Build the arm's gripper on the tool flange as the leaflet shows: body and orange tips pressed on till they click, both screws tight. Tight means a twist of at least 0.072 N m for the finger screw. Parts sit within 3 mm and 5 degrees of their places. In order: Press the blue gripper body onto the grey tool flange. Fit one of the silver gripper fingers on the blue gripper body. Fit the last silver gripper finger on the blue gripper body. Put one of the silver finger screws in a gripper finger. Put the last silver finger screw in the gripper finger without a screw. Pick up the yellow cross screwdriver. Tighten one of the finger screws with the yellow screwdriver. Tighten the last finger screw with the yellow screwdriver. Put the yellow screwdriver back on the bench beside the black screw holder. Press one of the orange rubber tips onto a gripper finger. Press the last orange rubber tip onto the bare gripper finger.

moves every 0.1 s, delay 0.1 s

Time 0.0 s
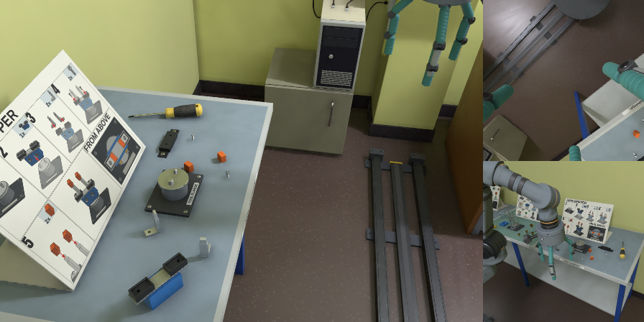C542 R588610444500600500481500402128e599515390

hold
B500497500
B500487500
B500475500
B500463500
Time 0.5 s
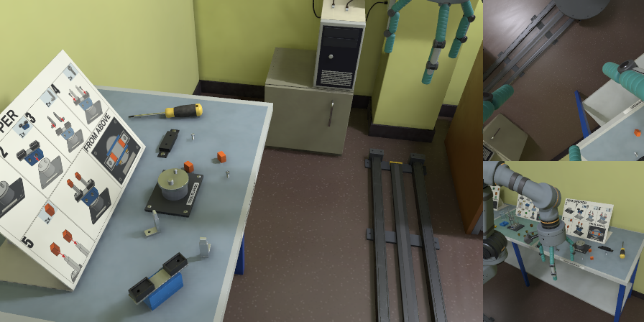C542 R588609447500600501481501402128e599515392

B500452500
B500444500
B500439500
B500437500
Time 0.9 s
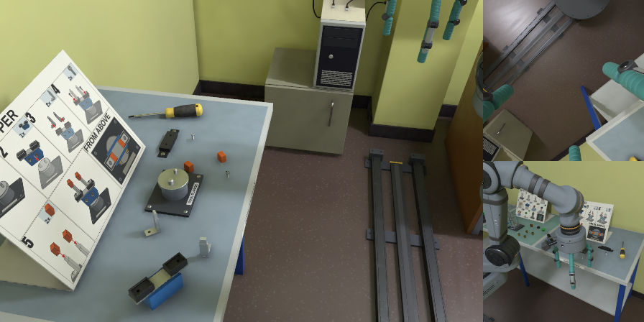C542 R593610469500600500480500402128e603515411

B500437500
B500440500
B500445500
B500452500
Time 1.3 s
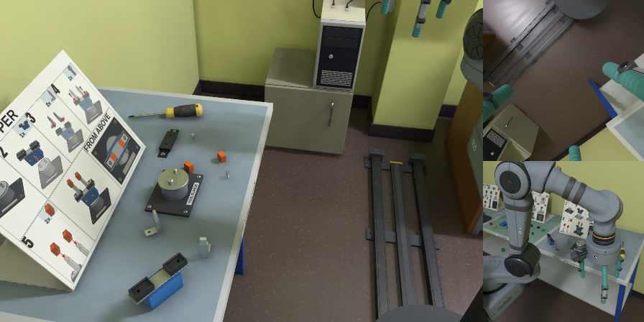C542 R598610496500600500480500402128e608515439

B500462500
B500473499
B500485499
hold
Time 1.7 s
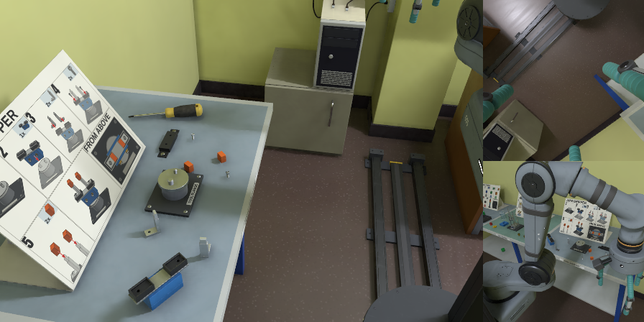C542 R601610511500600500480500402128e612515456

hold
hold
hold
hold
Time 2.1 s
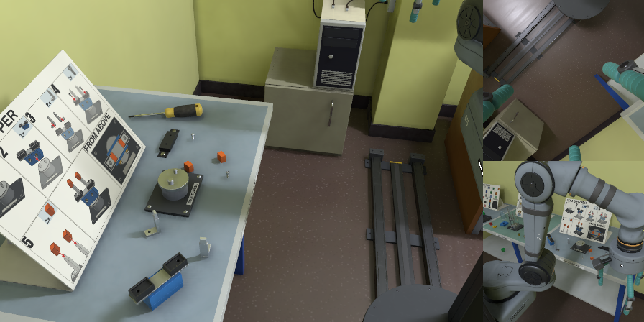C542 R601610511500600500480500402128e612515457

hold
hold
hold
R500496500e500496500
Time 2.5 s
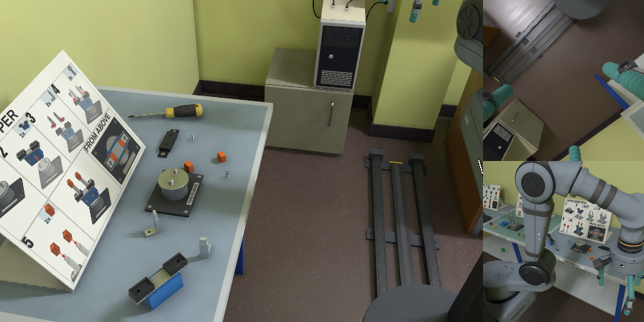C542 R601610511500600500480500402128e612515457

R500490500e500490500
R500487500e500486500
R500490500e500489501
R500496500
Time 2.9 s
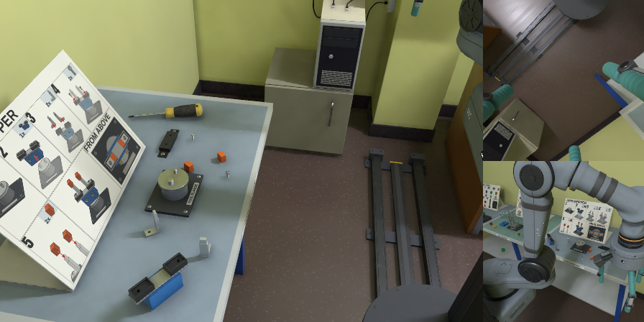C542 R601605511500600500480500402128e612512457

hold
hold
hold
R494501493500502500460
R486504485500505500460
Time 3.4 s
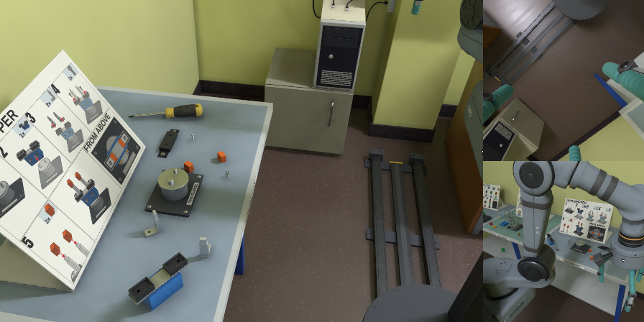C542 R601605511500600500480500402128e612510457

R475508474500508500460
R467511464500511500460
R463513459500513500460
R462514458500514500500
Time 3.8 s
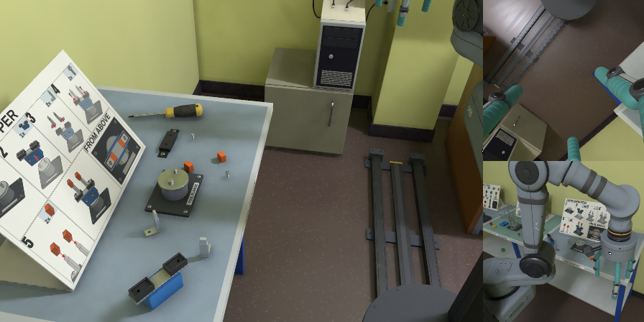C542 R592608501500600500469500405104e608510449

R463514457500514500500
R463513457499514500500
R462513457499514501500
R461515458500514501500
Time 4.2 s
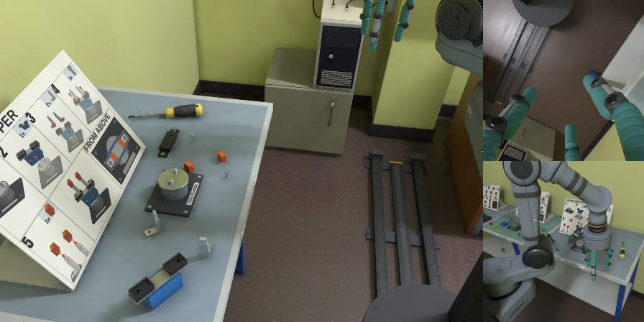C542 R575615482500600500449500414073e600509438

R460515458500516501500
R460515457499518501500
R461513457499520501500
R462512457499522501500
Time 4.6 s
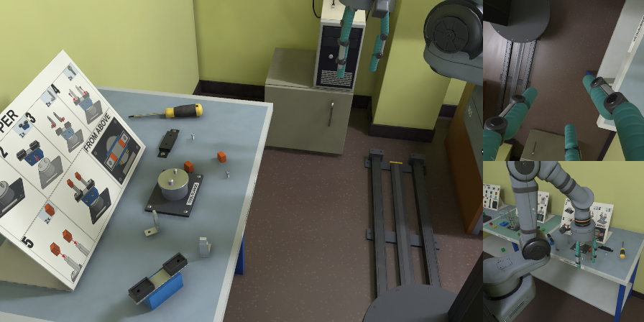C542 R558621463500600500430500428073e589509431

R462513458500524501500
R462515458500524501500
R461515457499524501500
R460514457499524501500
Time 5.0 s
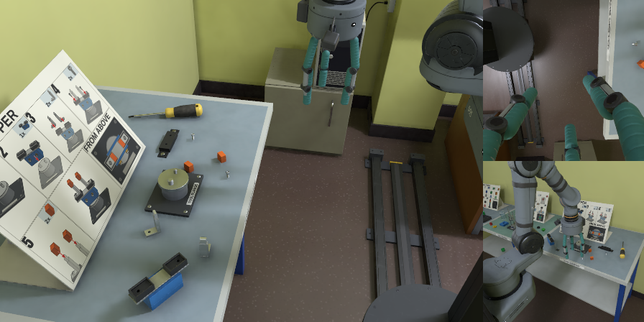C542 R541627445500600500410500457073e576511423

R461514457500524501500
R461514457500523501500
R461514458500523501500
R460514458499524502500
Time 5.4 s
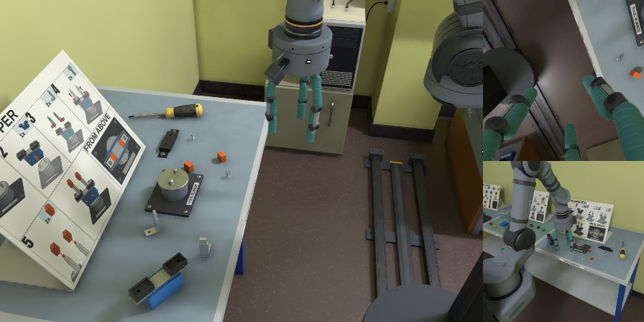C542 R524634426500600500400500491073e560515413

R460513457499523502500
R460513456500521501500
R459513457500519501500
R459514458499517502500
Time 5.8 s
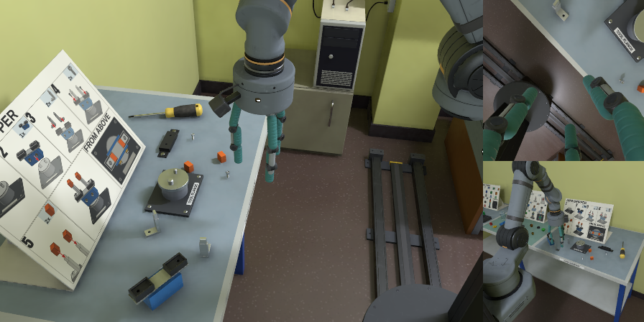C542 R507640407500600500403500525073e546523402

R461514459499514502500
R462514459500513502500
R462514459500513502500
R462514458499513501500
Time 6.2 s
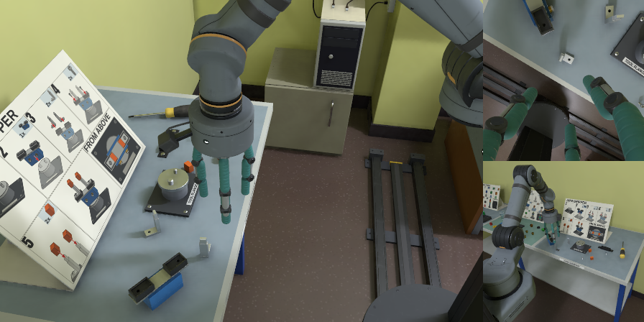C542 R490646388499600500412499547073e535534390

R461514459499512501500
R461515460499512502500
R464516464499511502500
R469517471499509502500
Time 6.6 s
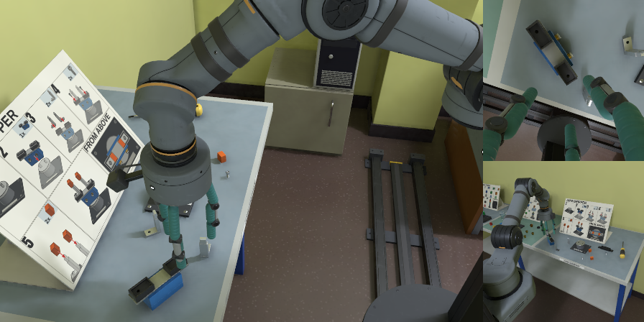C542 R474653370500600500422500563073e525551379

R479515482499506501500
R488511491499503501500
R494505498
hold
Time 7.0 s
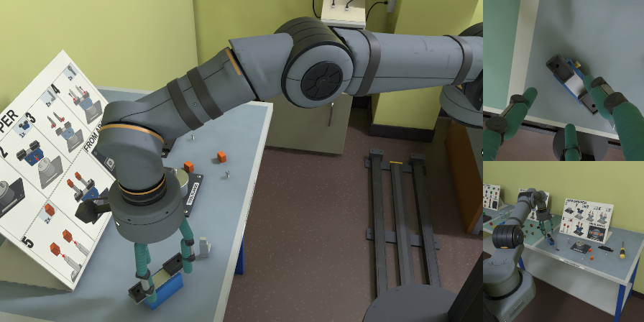C542 R465659360499600500429500570073e520569375

R499499501500500501500
hold
R499500500
R499501501
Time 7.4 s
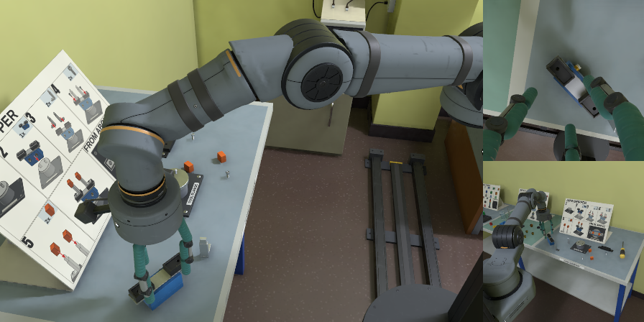C542 R464659360498600500429499570073e520569375

R499502505
R499504509500501500500
R498514510
R498525507
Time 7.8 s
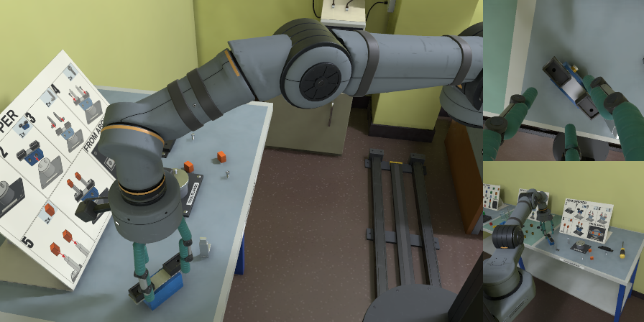C542 R464660362498600500429499570073e520569376

R499531503
R500529500
R500520500
R500510500
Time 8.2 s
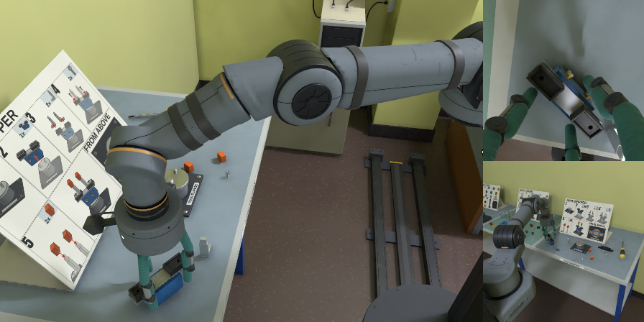C542 R464672364499600500430499571073e519578377

R499504500
hold
hold
R500500500500500500465
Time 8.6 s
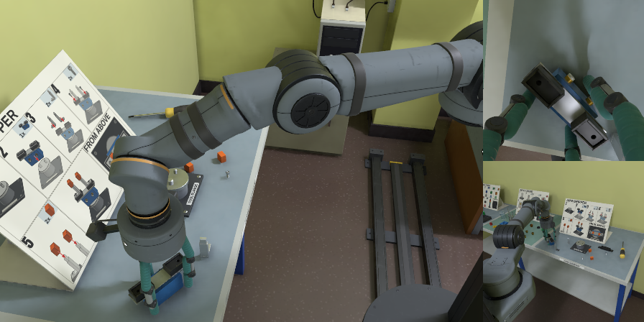C542 R464675364498600500430499571073e519581377

hold
hold
hold
hold
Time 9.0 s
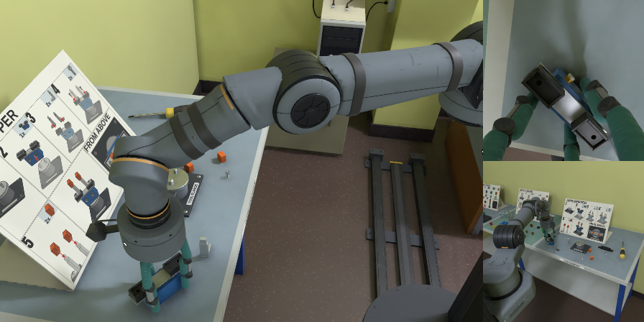C542 R464675364498600500430499571058e519581377

hold
hold
hold
R500499500
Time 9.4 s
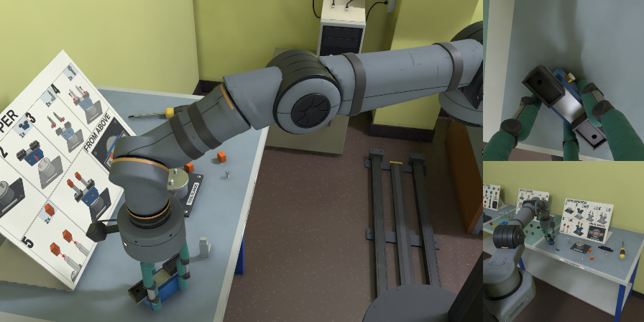C542 R464675364498600500430499571052e519581377

R500494500
R500488500
R500481499
R501478499
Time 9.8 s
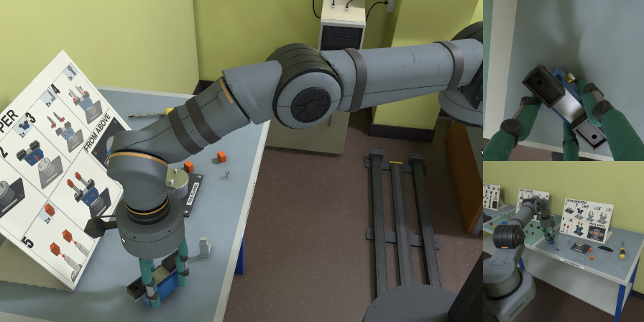C542 R464672364498600500430499571052e519578377

R501485500
R501495500
R500499500
hold
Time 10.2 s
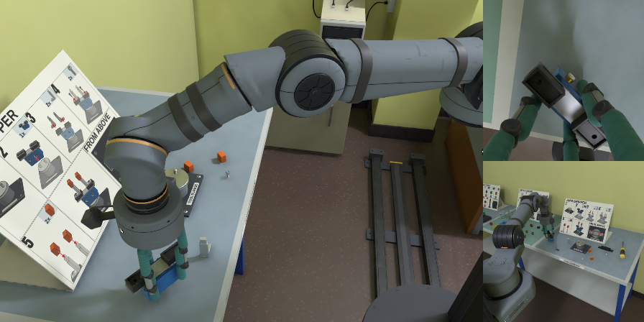C542 R464667364498600500430499571052e519574377

R500498501
R500495503500496500500
R499492508500489500500
R498488517500478500500
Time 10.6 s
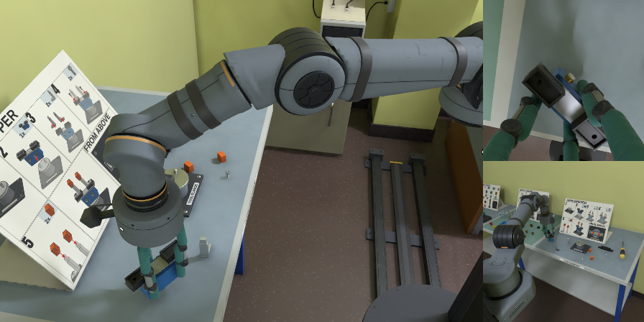C542 R464666365498600500426499568052e519573377

R498486526501468500500
R498485532501461500500
R498486535501456500500
R498488533501454499500
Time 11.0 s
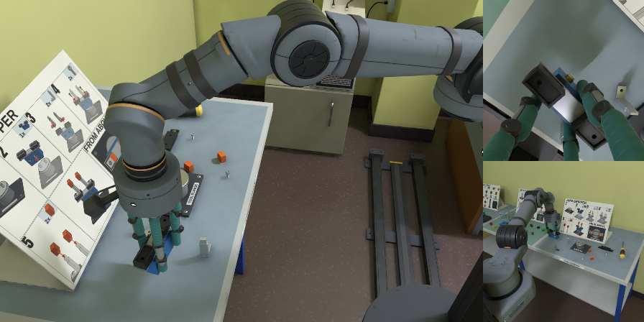C542 R463660377498600500403498523052e519567384

R499492529501454499500
R498496524501454500500
R498498522500454499500
R498498520500454499500
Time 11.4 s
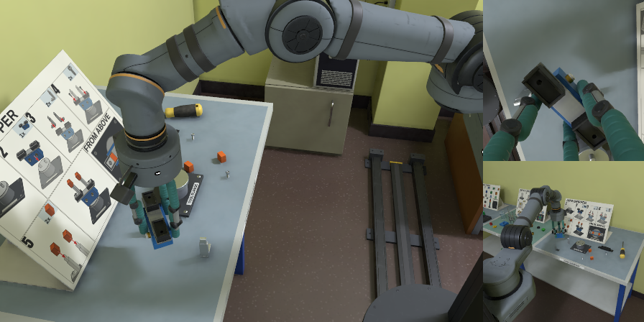C542 R462658389499600500411499454052e518563394

R498499520501454500500
R498498520501454500500
R499498520500453499500
R499499521500454499500
